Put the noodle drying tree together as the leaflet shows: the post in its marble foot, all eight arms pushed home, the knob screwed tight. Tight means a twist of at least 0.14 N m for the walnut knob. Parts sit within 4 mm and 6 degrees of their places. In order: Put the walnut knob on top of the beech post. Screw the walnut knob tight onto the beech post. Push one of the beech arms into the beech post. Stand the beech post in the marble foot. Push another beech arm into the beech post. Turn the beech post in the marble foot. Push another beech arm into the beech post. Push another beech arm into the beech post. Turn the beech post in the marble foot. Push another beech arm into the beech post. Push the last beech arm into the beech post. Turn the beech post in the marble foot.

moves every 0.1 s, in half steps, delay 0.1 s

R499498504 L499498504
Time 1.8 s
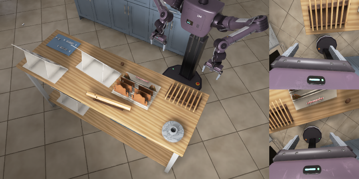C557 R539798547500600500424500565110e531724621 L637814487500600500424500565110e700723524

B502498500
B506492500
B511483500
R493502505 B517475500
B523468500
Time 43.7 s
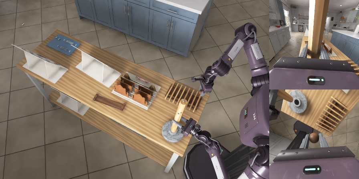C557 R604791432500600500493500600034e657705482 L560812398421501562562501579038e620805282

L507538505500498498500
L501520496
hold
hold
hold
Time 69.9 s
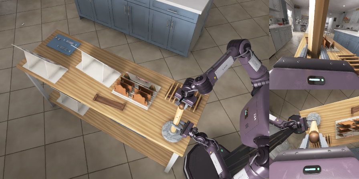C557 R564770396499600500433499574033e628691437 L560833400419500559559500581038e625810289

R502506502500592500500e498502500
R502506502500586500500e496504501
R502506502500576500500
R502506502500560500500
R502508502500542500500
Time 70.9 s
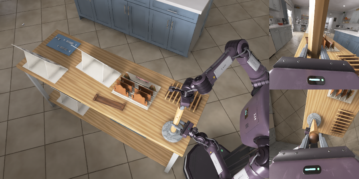C557 R564771397499600501519500598033e627693439 L560833400419500559559500581038e625809289

R502508500500500500519
hold
hold
hold
hold
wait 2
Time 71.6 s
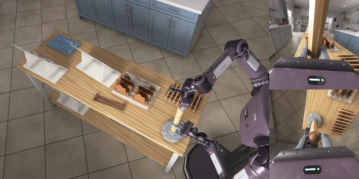C557 R564772397499600501519500598052e627694439 L560833400419500559559500581038e625809289

R502496500
hold
hold
hold
R502500500500474500500e505494493
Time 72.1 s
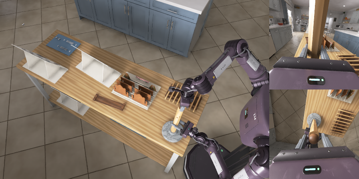C557 R564771397499600501520500598052e627693439 L560833400419500559559500581038e625809289

R504500501500446498500
R504500501500422498500
R502500498500404500500e513480484
R502500500500396500500
R504498501500396500500
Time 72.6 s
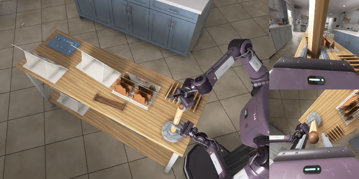C557 R564772397500600500445500584052e630689436 L560833400419500559559500581038e625809289

R502500500500396500500e517480477
R502502498502394500500
R502500498502394500500
R502498500500394500500
R502498502500396498500e504496493
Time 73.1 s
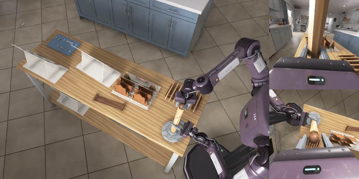C557 R564772396499600501400499497052e635683430 L560833400419500559559500581038e625810289

R502498502502396500500e496504499
R502500500500394500500e498502500
R504500501500394500500e498500500
R504498501502394500500e498500500
R502498502502394500500e498502500
